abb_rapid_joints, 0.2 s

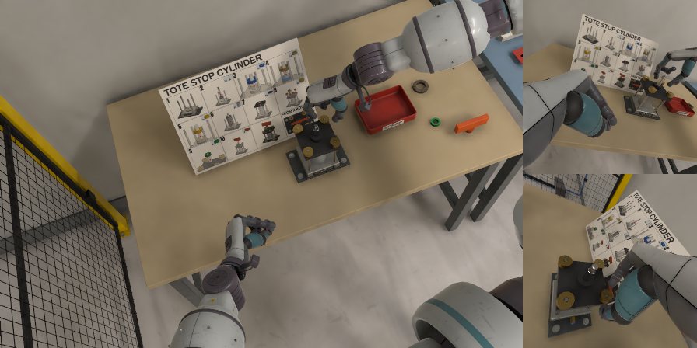R joints 126 33 -114 100 75 -36 33, 765 9 161, 0 0 -100, 72 69 0, 24, tips 21 27 153, 22 89 154, 9 54 93. L joints -9 98 2 120 1 6 137, 578 315 143, 3 -77 -64, -100 -3 0, 0, tips 12 -56 151, 27 -55 152, 9 -54 92. Torso joints 453. Base. Camera 121 445 1350, 44 -14 -89, -52 -85 -12
T_ROB_R: MoveAbsJ [125.6,33.1,-114.4,99.9,74.6,-36.3,33.2], vmax, fine, tool0;
T_ROB_R: g_MoveTo 24.3;
T_ROB_R: Set_thumb [21.2,27.0,153.1];
T_ROB_R: Set_index [22.0,89.4,154.5];
T_ROB_R: Set_middle [8.9,54.0,92.6];
T_ROB_L: MoveAbsJ [-9.1,98.4,1.6,120.2,0.9,6.3,136.7], vmax, fine, tool0;
T_ROB_L: g_MoveTo 0.0;
T_ROB_L: Set_thumb [11.8,-55.5,150.6];
T_ROB_L: Set_index [26.6,-55.1,152.0];
T_ROB_L: Set_middle [8.5,-54.4,92.4];
Set_torso [452.8];
Set_base [0.0,0.0,0.0];

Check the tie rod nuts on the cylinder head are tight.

T_ROB_R: MoveAbsJ [125.4,33.0,-114.4,99.8,74.4,-36.3,33.4], vmax, fine, tool0;
T_ROB_R: g_MoveTo 22.3;
T_ROB_R: Set_thumb [21.2,29.0,153.1];
T_ROB_R: Set_index [22.0,87.4,154.5];
T_ROB_R: Set_middle [8.9,54.1,92.4];
T_ROB_L: MoveAbsJ [-9.2,98.4,1.7,120.2,1.0,6.3,136.7], vmax, fine, tool0;
T_ROB_L: Set_thumb [21.1,-51.0,153.1];
T_ROB_L: Set_index [24.7,-64.7,154.9];
T_ROB_L: Set_middle [8.5,-54.4,92.5];
Set_base [-0.1,-0.1,0.0];
